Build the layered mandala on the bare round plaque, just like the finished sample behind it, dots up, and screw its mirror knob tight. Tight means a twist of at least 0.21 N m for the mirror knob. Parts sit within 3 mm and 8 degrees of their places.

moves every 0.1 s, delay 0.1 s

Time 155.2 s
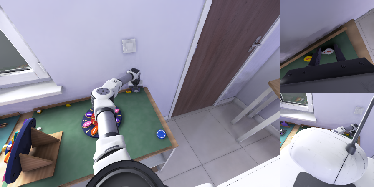C545 R490669428500597525600500498041e458588331

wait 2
R503498492
R505497483
R505498480
R505502484500500500514
R504503490500500499510
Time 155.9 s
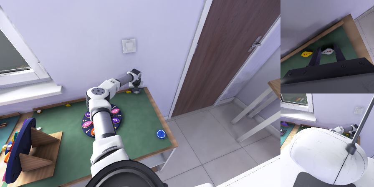C545 R491668422500597526600500498041e453586329

hold
hold
hold
hold
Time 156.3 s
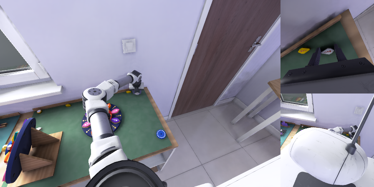C545 R492669420501597526600500498051e451586328

R500499500
R500490497500498500500
R500481495500494499485
R499480495499481497500
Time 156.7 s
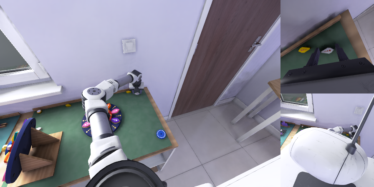C545 R492667419501597526600499500045e450585328

R499486496498468495500
R500490497497460493500
R500491497497457493500
R500492497496456493500
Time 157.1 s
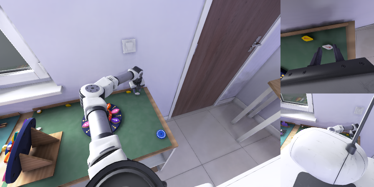C545 R492661418497597523590493542036e450581328

R501493496494455492500
R500492497493455492500
R501492497492456492500
R503492499491458493500
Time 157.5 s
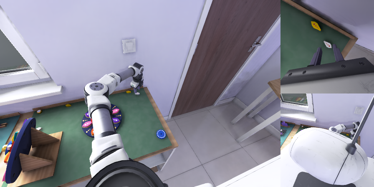C545 R492658416495599512548492587036e454580330

R503495501491462494500
R504503503494474496500
R503510504497486497500
R502511503499495499500
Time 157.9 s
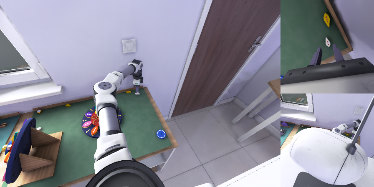C545 R493657417499600501505499600036e461581333

R500507502
R500503501500500500500
R500501500
hold
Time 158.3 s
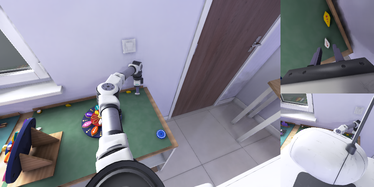C545 R493659418500600500502500600036e464584334

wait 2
R500509501500499500494
R501518501500498500500
R501522500500498501500
R500517500500499501504
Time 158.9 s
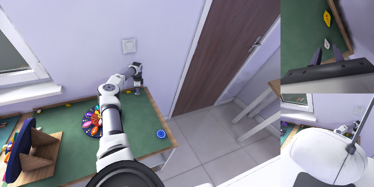C545 R493663418500600500501500600036e465586334

R500511500
R500507500
hold
hold
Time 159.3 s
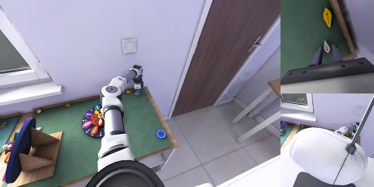C545 R494668418499600500500500600030e466588334

hold
R500500500500500500479
hold
hold
hold
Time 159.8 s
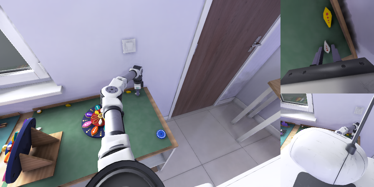C545 R494668418499600500500500600020e466589334

hold
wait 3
R500488500
R498475498
R491461490500499500500
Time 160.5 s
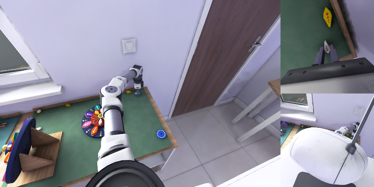C545 R494666418499600500500500600019e466588334

R483457479500498499500
R471466465500497499500
R462482454499497500500e437486465
R457495447499497500500e437492458
